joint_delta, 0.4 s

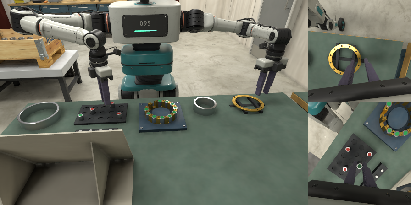R joints 106 47 -106 125 -84 80 -46, 360 -176 954, 0 0 -100, 85 53 0, 21. L joints 123 110 -117 110 81 -97 19, 277 546 927, 0 0 -100, -28 96 0, 34. Torso joints 383. Base. Camera 1078 23 1405, -84 1 -55, 2 100 -2

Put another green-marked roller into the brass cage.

R499342526482522477636479 L501500504501502495500500 T497 B500500500
